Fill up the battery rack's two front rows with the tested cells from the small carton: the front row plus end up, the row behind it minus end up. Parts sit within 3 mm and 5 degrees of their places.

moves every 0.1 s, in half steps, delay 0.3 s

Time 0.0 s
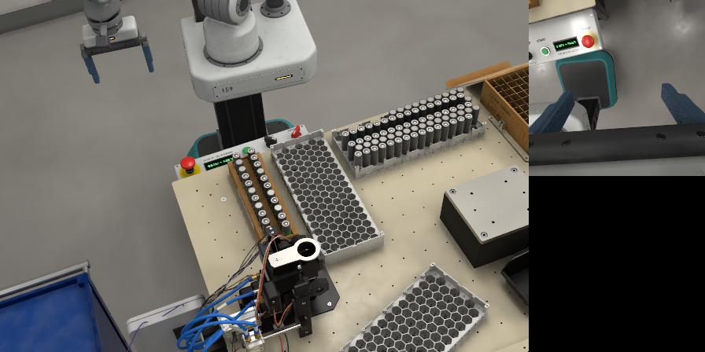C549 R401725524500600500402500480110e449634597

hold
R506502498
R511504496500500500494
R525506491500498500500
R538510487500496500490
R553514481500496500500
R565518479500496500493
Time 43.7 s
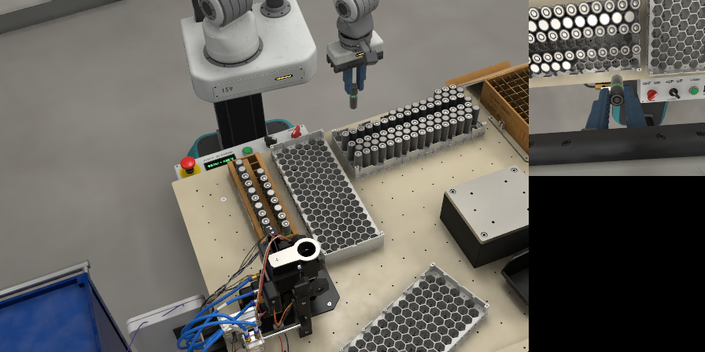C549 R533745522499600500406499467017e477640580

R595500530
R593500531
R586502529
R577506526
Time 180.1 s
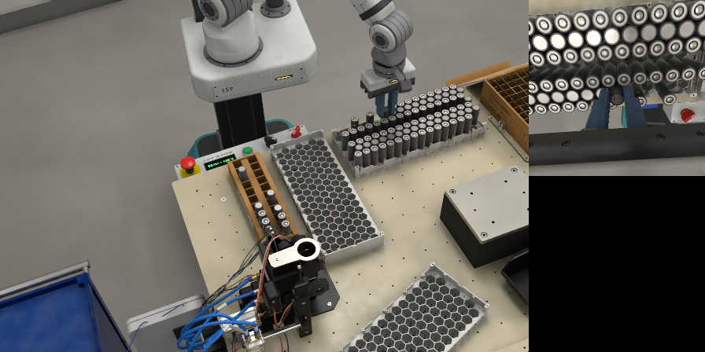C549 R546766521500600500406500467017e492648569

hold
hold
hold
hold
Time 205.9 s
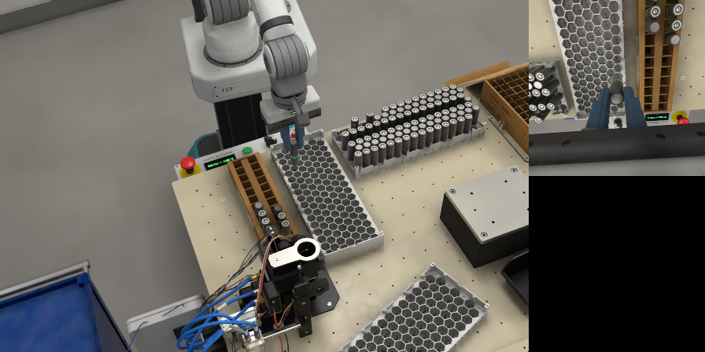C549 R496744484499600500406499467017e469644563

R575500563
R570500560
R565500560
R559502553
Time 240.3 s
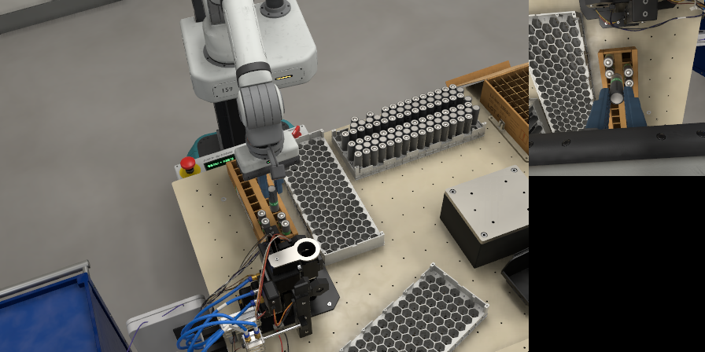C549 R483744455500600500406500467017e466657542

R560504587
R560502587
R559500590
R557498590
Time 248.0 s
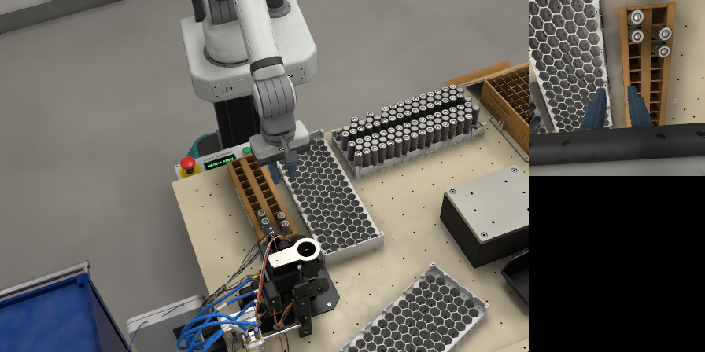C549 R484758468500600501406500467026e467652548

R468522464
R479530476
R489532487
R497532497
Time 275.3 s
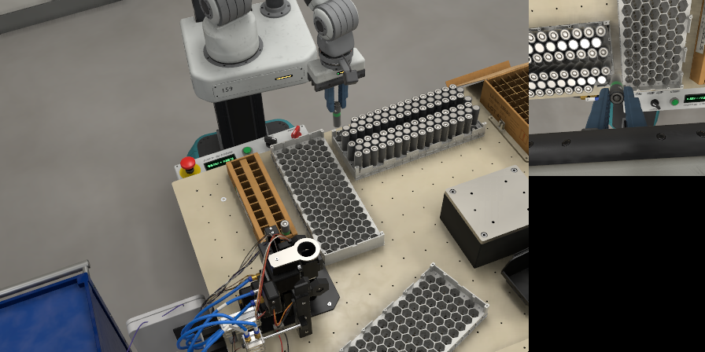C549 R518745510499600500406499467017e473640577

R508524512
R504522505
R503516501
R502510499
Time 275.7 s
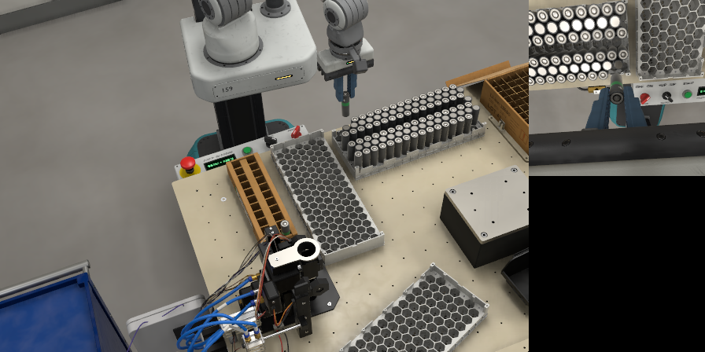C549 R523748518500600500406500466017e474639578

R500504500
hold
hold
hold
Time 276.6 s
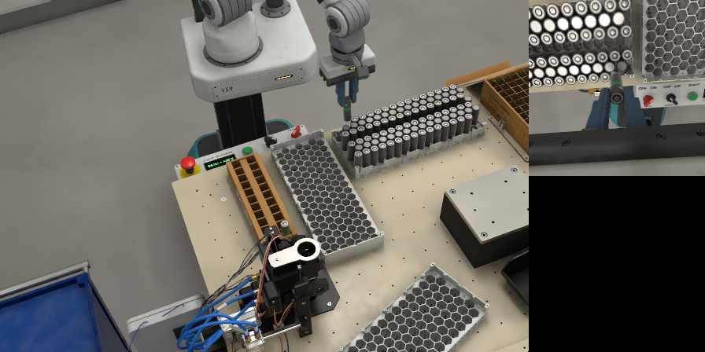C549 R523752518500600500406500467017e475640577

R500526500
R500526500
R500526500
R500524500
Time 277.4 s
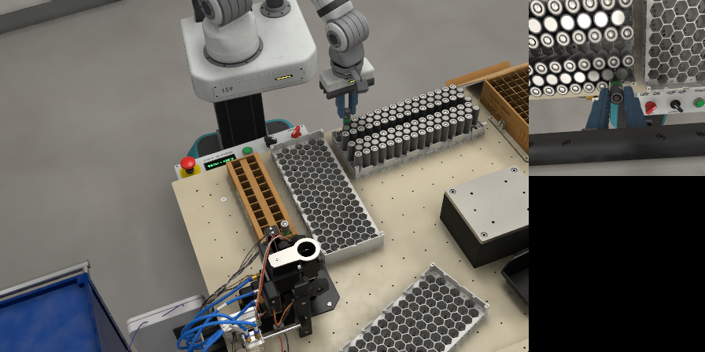C549 R523762518500600500406500467017e479642573

R500506500
hold
hold
hold
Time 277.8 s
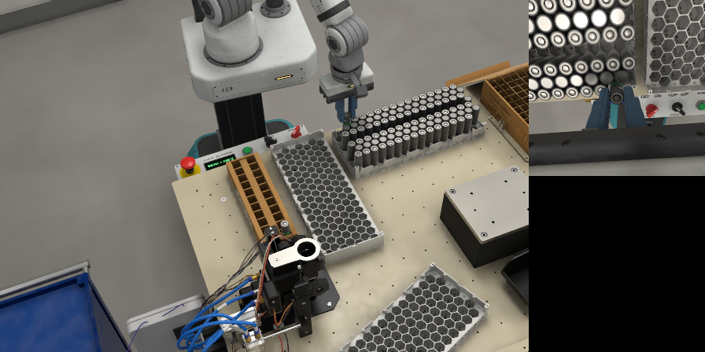C549 R523764518500600500406500467017e480643571

R500500500
R503502501
R503504501
R500504500
R499504498
R500504500
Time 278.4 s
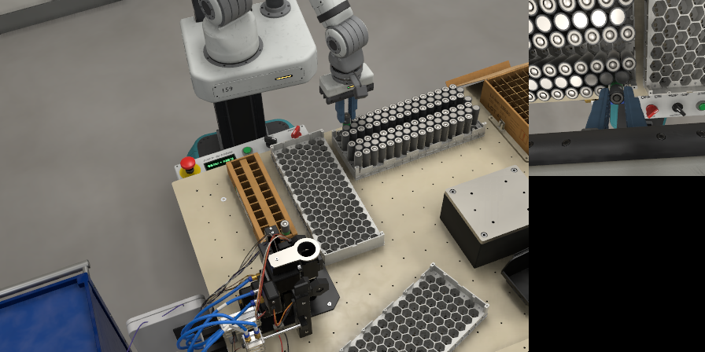C549 R523765518500600500406500467017e480643571

R500506500
R498506501
R498504501
R500504500
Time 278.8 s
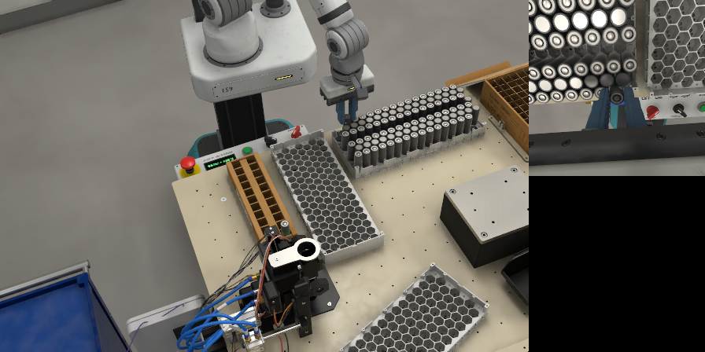C549 R523766518500600500406500467017e481644570

hold
hold
hold
R498500501500500500514
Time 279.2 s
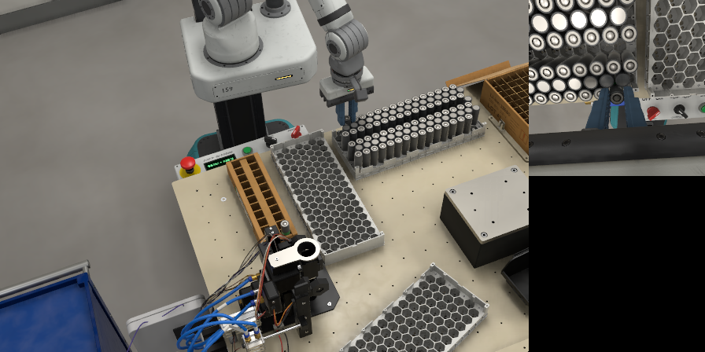C549 R523767518500600500406500467017e481644570

R498500501500500500509
hold
R500500500
hold
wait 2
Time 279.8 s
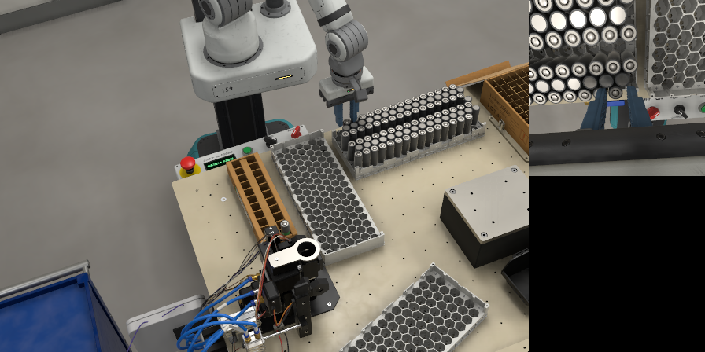C549 R523767518500600500406500467026e481644570

hold
R501492502
R501484502
R497472497
R492464488
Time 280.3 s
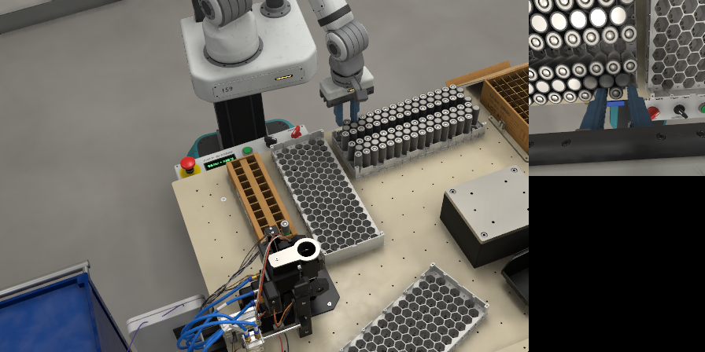C549 R523767518500600500406500467026e481644570

R484466472
R475476454
R464488434
R455496420
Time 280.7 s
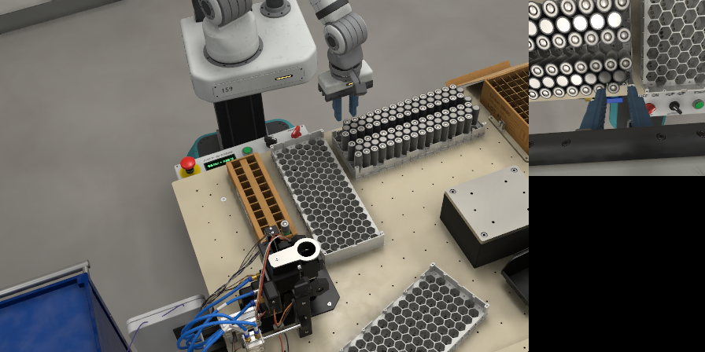C549 R521760515500600500406500466026e478642572

R451500413
R452498411
R452498411
R452496411
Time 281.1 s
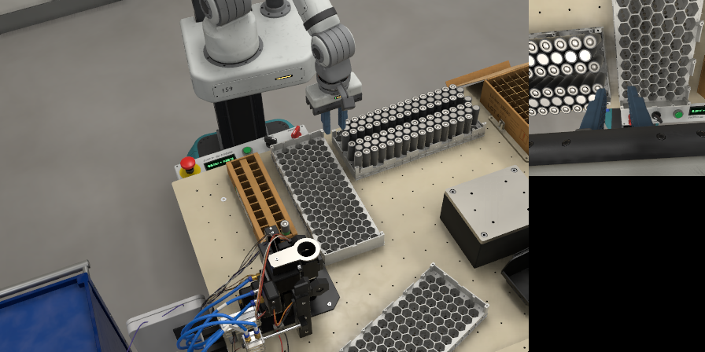C549 R514758501500600501406500467026e476644567

R452498411
R453500408
R454504410
R456504416
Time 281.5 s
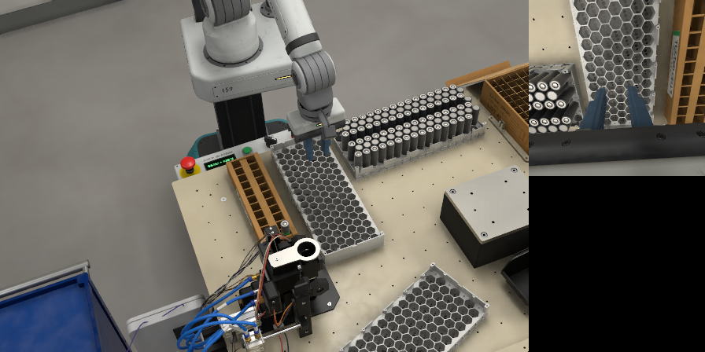C549 R502758480500600501406500466026e473650553

R460502423
R465500430
R469504437
R474510443
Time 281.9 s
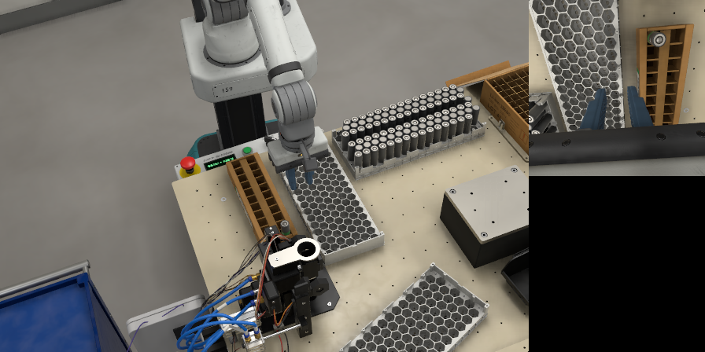C549 R494758463500600501406500466026e471656544

R478520455
R482528468
R490534482
R495534493
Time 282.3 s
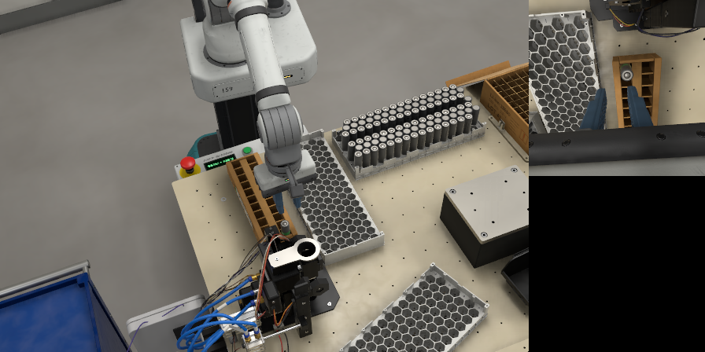C549 R487761449500600501406500466026e469665533

R498528501
R498522501
R499516503
R501510502
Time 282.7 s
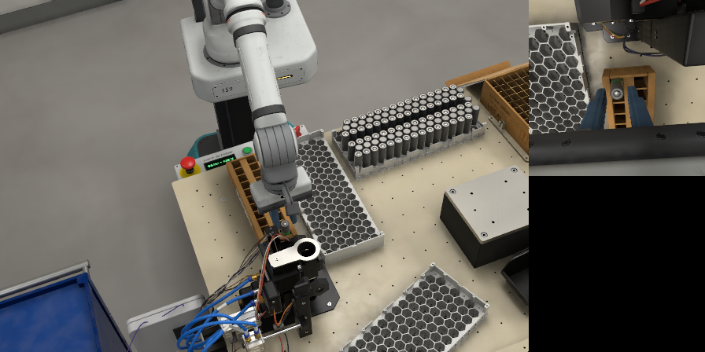C549 R485767447500600500406500467026e469669529

hold
R500500500
R498500501500500500474
hold
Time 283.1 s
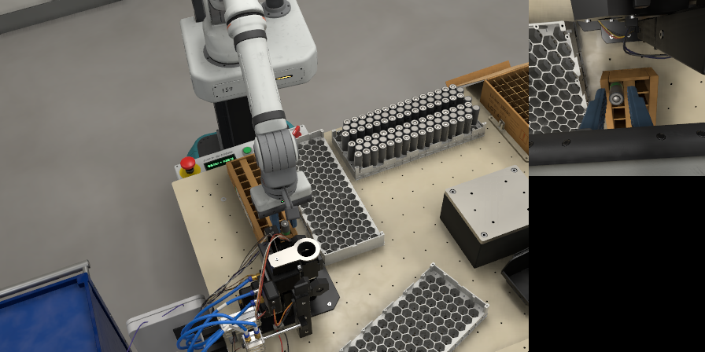C549 R485770447500600500406500467026e469670529

hold
hold
hold
hold
hold
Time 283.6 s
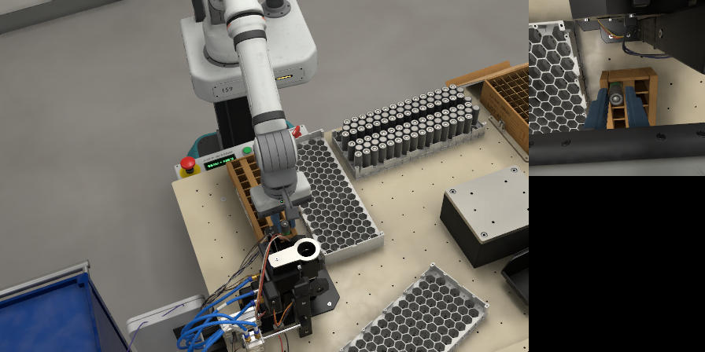C549 R485770447500600500406500467018e469670529

hold
R502492499
R502482499
R500468500
R500454500
R500438500
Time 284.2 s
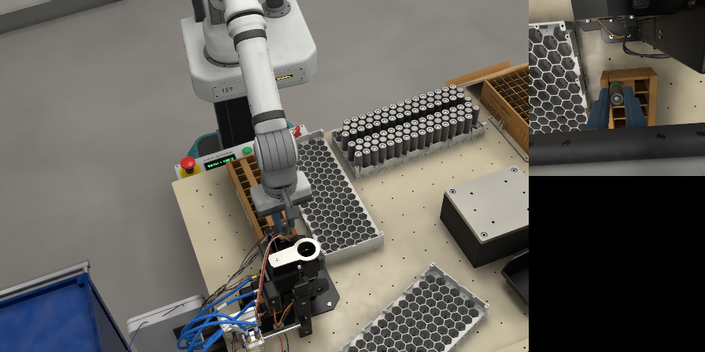C549 R485769447500600500406500467017e469670529

R501428502
R502430506
R503438509
R511452526
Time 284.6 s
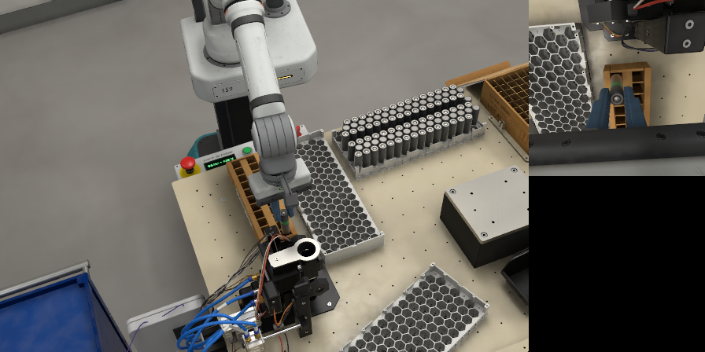C549 R485756447500600500406500467017e468665533

R518464547
R530478566
R538490578
R543498587
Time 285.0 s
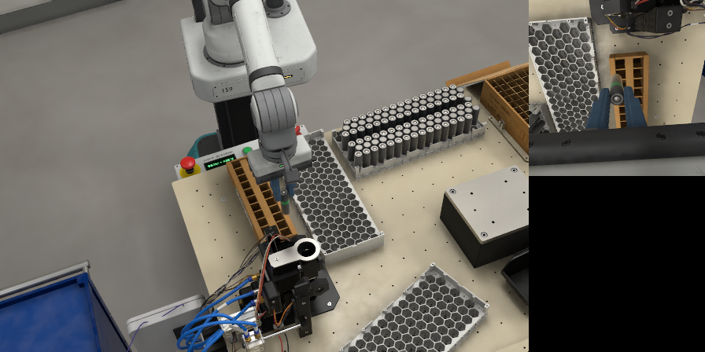C549 R488745452500600500406500467017e468659539

R543500593
R544500595
R546500594
R545502592
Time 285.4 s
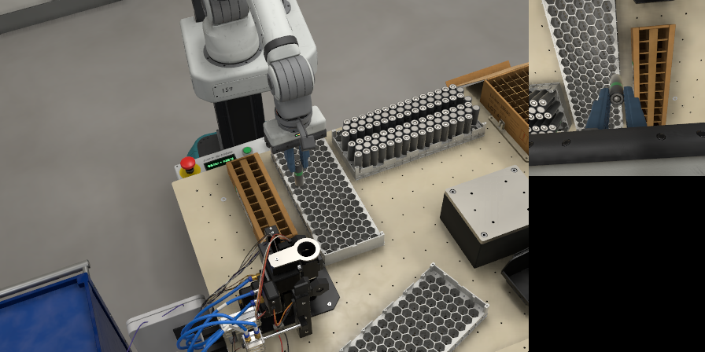C549 R496744471499600500406499467017e470650552

R544502590
R542502585
R540500577
R536500572
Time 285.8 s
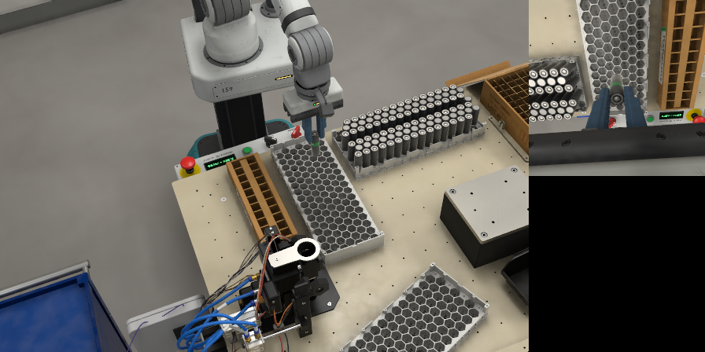C549 R506745491499600500406499467017e471643566

R532502567
R529502558
R524504549
R518510538
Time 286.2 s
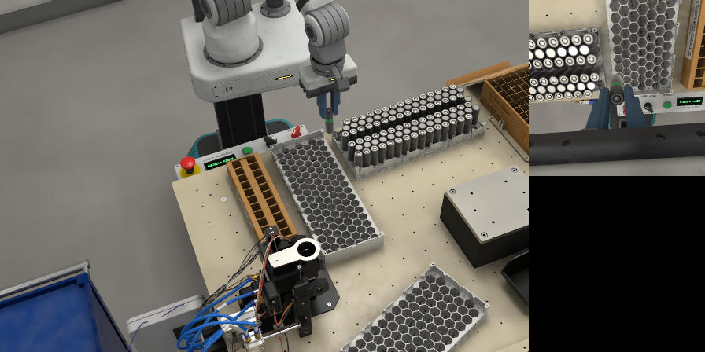C549 R514745506499600500406499467017e471640575

R514516529
R508520516
R503520508
R501516502
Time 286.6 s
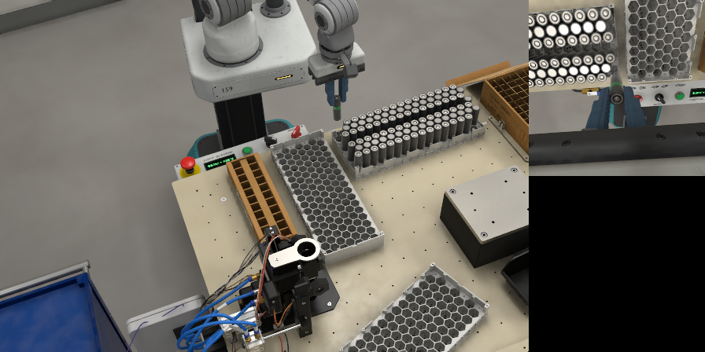C549 R518748515500600500406500467017e472639578

R500510500
hold
R499500498
hold
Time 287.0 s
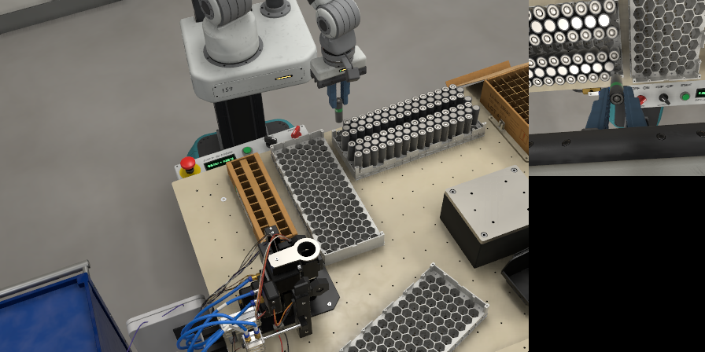C549 R518751516500600500406500467017e473639577

hold
R500502500
R500504500
R502510499
R502514499
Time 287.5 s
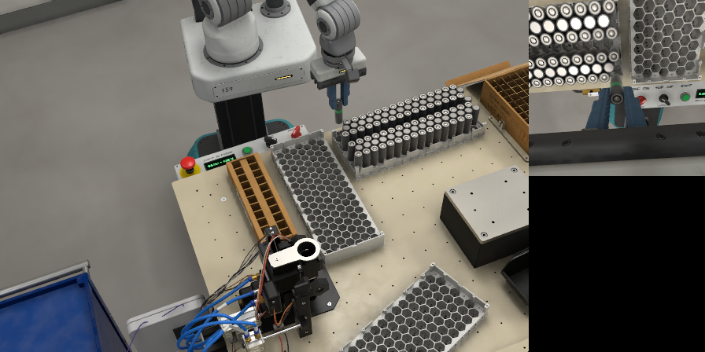C549 R518751516500600500406500467017e473640577

R500522500
R500526500
R500526500
R500524500
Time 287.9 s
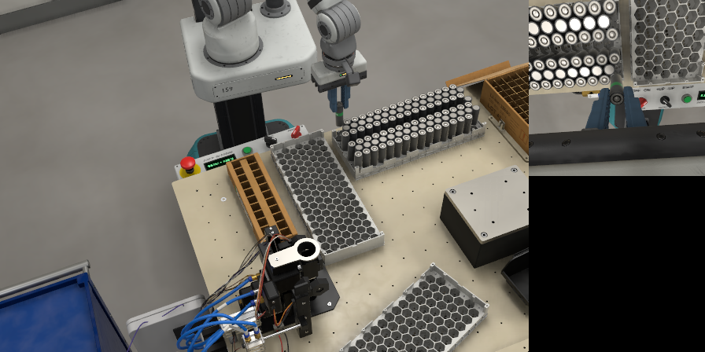C549 R518755516500600500406500467017e474640575

R501520502
R501518502
R501516502
R500512500
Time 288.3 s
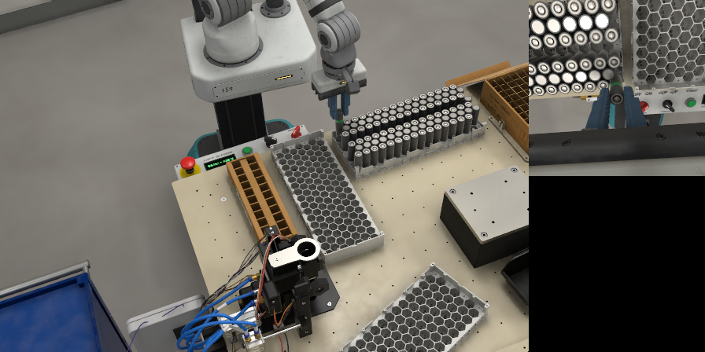C549 R518760516500600500406500467017e476642573

R500510500
R500508500
R500506500
R500506500
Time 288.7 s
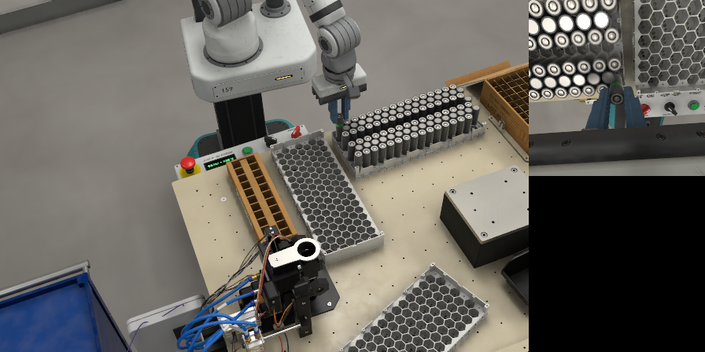C549 R519763516500600500406500466017e477642572

hold
hold
hold
R498500501
